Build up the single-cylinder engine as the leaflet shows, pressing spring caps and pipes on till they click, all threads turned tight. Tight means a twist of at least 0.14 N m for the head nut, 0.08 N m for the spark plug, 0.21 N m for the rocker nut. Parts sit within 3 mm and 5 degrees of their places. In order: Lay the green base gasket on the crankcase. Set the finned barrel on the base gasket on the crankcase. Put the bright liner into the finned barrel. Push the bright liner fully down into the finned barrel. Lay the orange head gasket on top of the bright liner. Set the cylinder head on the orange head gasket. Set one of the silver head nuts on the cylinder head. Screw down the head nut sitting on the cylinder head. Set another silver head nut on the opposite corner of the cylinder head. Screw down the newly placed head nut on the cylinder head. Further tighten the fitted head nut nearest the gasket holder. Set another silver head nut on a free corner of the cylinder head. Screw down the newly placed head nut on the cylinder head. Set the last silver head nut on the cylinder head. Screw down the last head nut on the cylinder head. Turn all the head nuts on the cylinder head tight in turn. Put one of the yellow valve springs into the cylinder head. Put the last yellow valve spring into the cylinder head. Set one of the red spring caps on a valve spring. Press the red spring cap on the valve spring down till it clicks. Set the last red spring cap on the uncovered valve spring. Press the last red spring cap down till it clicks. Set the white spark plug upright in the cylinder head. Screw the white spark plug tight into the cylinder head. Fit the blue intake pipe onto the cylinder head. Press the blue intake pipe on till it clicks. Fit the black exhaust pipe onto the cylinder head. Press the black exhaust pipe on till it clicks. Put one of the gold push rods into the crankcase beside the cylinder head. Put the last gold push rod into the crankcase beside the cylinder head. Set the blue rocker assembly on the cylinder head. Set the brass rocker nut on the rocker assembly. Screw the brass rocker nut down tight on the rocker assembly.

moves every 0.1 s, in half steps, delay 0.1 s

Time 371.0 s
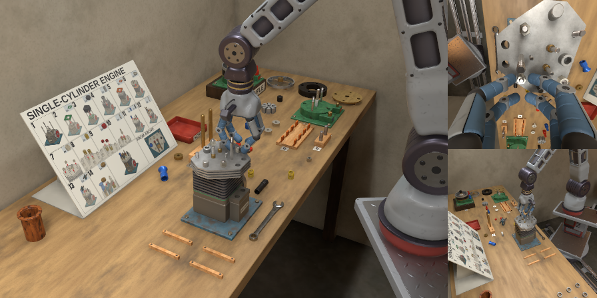C531 R513645493503600507410500543019t519483646i518517646m482514645r482486645e576522458

R501500498498506499500t500503500i500496500m500498501r500501501
R501500498497514501500t500504500i500495500m500497501
R504502498495534504500t500504500i500495500m500496500r500504500
R508502496494556505500i500499500m500499500r500501500
R510500492494586505500t500502499i500496498m500495498r500504499
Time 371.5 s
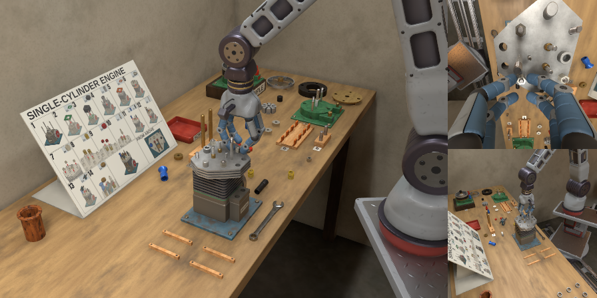C531 R514645493502600503422500563012t518485646i518514647m482513646r482486646e577522459

R511500488494610505500t500506497i500489495m500489495r500510496
R509500484498622503500t500511495i500483492m500483492r500516493
R506500485499616502500t500511495i500483492m500485493r500515493
R504500488500574500500t500512496i500483493r500512495
R502500494500528500500m500489495
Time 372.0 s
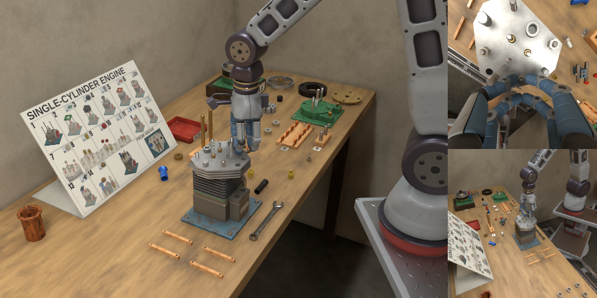C531 R515646489501600500499500600008t518487645i518511645m482505643r482493643e579521458

hold
R500500500500500500500i500482492
hold
Rt500508496i500486494m500492496r500508496
R502500501500494500500t500503499i500495499m500497499r500503499
R502500501500486500500t500499500i500501500m500501500r500499500
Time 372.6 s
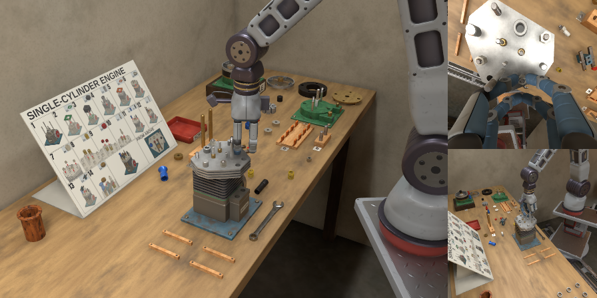C531 R515646489501600500502500600009t518487646i518512646m482505643r482493644e579521458

R499500504500466500500
R499502509500442500500t500499500i500501500m500501500r500499500
R495502514500414500500t500499500m500501500
R493500514501390498500t500497500i500503500m500503500r500497500
R488498514506380495500t500496500i500504500m500504500r500496500
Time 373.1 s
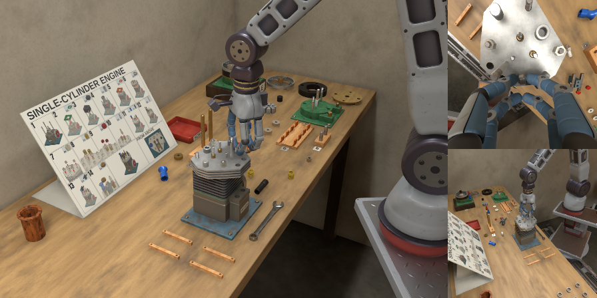C531 R514646492501600501436500577015t518485646i518515646m482508644r482491644e578521459

R486498510511386491500t500496499i500504499m500503500
R489498505507426493500t500498500i500502500m500506501r500495501
R496500502502470497500i500501500m500507502r500494502
Rt500499501i500501501m500507503r500494502
R500500500m500505502
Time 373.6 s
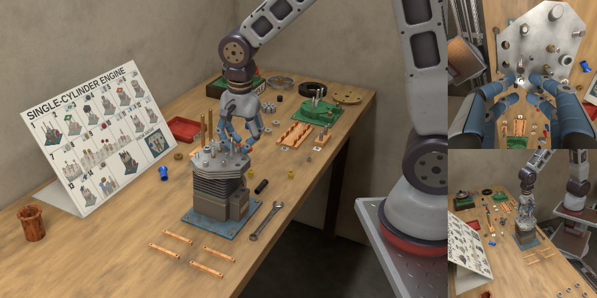C531 R513645493504600506409501542020t518482646i518518646m482515645r482484646e576522458

R500498500500502500500t500501500i500500501m500501501r500500501
R500500500500506500500t500505500i500496500m500496500r500503500
R501500498499514502500i500495500r500504500
R505502496496534502500t500504500i500495500r500504500
R508502496494556505500t500502499i500496499m500497499r500503499
